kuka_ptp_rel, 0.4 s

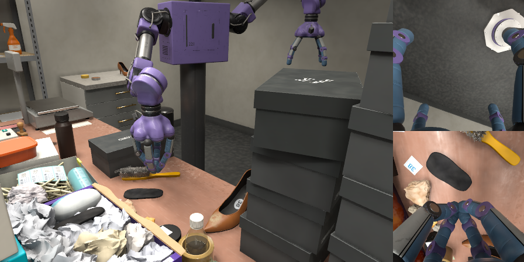R joints 41 22 61 64 -129 -20, 676 -484 869, 0 0 -100, 56 83 0, 0, tips 0 -9 179, 10 0 180, 0 9 180, -10 0 180. L joints -6 132 121 -76 76 -87, 444 406 1140, 0 0 -100, 0 -100 0, 195, tips 0 110 179, 110 0 179, 0 -110 179, -110 0 179. Camera 1465 -742 1297, -83 43 -35, 46 89 0

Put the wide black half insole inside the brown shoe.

R: PTP_REL {A1 -2.83, A2 -0.56, A3 0.54, A4 -2.98, A5 3.46, A6 -5.47}
R: GRIP(92.8)
R: SET_thumb({thumb_x 0.0, thumb_y -58.6, thumb_z 8.7})
R: SET_index({index_x 68.3, index_y 0.0, index_z 15.5})
R: SET_middle({middle_x 0.0, middle_y 68.0, middle_z 15.5})
R: SET_ring({ring_x -66.8, ring_y -0.5, ring_z 15.0})
